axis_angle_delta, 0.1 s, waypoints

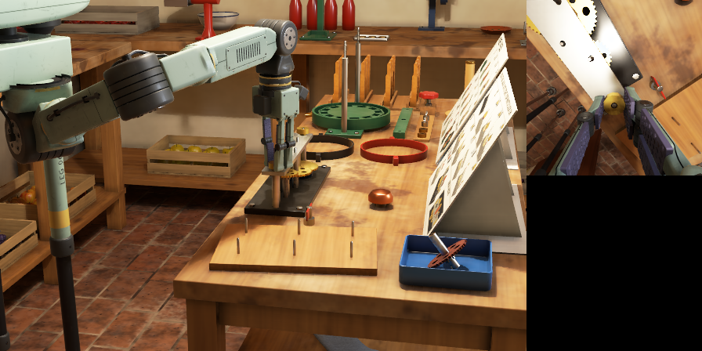R 591 284 116, 0 0 -100, 97 -22 0, 27. Base. Camera 1512 -1152 603, -53 80 -29, 84 55 -1

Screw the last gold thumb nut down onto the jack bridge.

position: 0.0 -0.1 0.1; rotation: -0.01 0.01 -1.00 39.3; gripper: 0.0
base: 0.0 0.0 0.0
